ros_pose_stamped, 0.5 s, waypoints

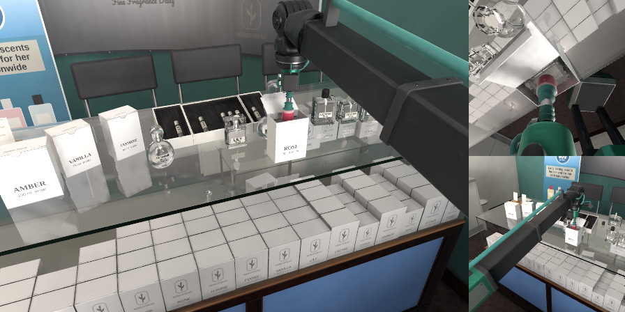R 721 636 1040, 0 0 -100, 32 -95 0, 0. Camera 42 431 1325, 77 40 -50, 44 -90 -4
pose: {position: {x: 0.7209, y: 0.6360, z: 1.0398}, orientation: {x: -0.987, y: -0.163, z: 0.001, w: 0.001}}
gripper: {position: 0.0000}

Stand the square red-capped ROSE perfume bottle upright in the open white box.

pose: {position: {x: 0.7204, y: 0.6357, z: 1.0168}, orientation: {x: -0.987, y: -0.163, z: 0.000, w: 0.001}}
gripper: {position: 0.0400}
